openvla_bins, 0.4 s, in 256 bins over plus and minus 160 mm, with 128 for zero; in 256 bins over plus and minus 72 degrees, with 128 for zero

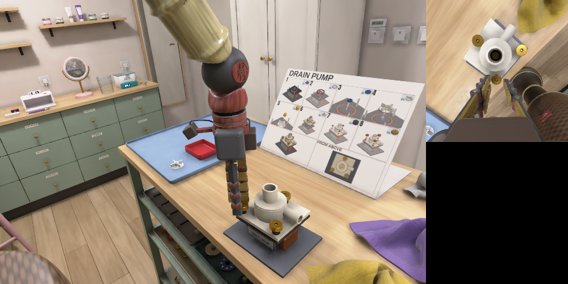R 53 125 592, 12 90 42, -15 43 -89, 32. Camera 466, -11 -90 -42

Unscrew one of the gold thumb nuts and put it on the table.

130 126 131 134 177 151 35
